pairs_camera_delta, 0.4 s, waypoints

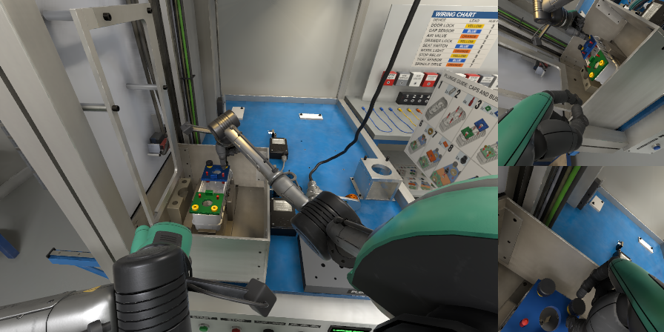R -83 -14 780, -5 79 61, 4 -61 79, 14, tips 15 26 124, 16 67 125, 7 44 69, -10 40 61, -21 39 55. L -134 172 376, -37 70 61, 4 67 -74, 0, tips 33 -78 95, 29 -110 121, 5 -40 64, -10 -37 59, -22 -38 54. Base. Head -36 36. Camera 1437, 2 -80 -60

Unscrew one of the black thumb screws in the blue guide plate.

R: position x=+2 y=+2 z=-1 rotation rx=+3.9 ry=+23.5 rz=+32.5 grip=+1 thumb thumb_x=+0 thumb_y=+0 thumb_z=+0 index index_x=+0 index_y=+0 index_z=+0 middle middle_x=-1 middle_y=-1 middle_z=+4 ring ring_x=+0 ring_y=+0 ring_z=+3 little little_x=+0 little_y=+0 little_z=+4 | L: position x=+0 y=+0 z=+0 rotation rx=-0.2 ry=+0.3 rz=+0.0 thumb thumb_x=+0 thumb_y=+0 thumb_z=+0 index index_x=+1 index_y=+1 index_z=+0 middle middle_x=+0 middle_y=+0 middle_z=+0 ring ring_x=+0 ring_y=+0 ring_z=+1 little little_x=+0 little_y=+0 little_z=+0 | base forward=+0 left=+0 turn_left=+0.0
